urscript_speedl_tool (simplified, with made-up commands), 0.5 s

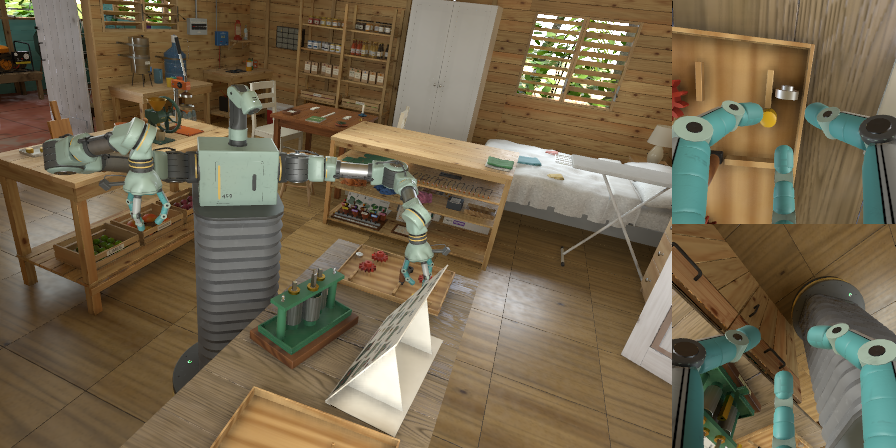R -463 581 1117, 0 100 0, 0 0 100, 46, tips 0 -31 147, 27 16 147, -27 15 146. L 378 814 1307, 23 97 -10, 19 -15 -97, 41, tips 0 29 147, 25 -15 147, -25 -15 147. Base. Camera 910, 5 43 90, 99 -10 0

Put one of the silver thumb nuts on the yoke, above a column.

right: speedl(in_tool([0.000, 0.000, 0.000, 0.00, 0.00, 0.00]), a=5)
right: rq_move(173)
right: set_thumb([0.000, 0.000, 0.000])
right: set_index([0.000, 0.000, 0.000])
right: set_middle([0.000, 0.000, 0.000])
left: speedl(in_tool([0.025, 0.017, 0.011, -0.12, 0.11, 0.25]), a=5)
left: rq_move(184)
left: set_thumb([0.000, 0.000, 0.000])
left: set_index([0.000, 0.000, 0.000])
left: set_middle([0.000, 0.000, 0.000])
set_base([0.000, 0.000, 0.000])
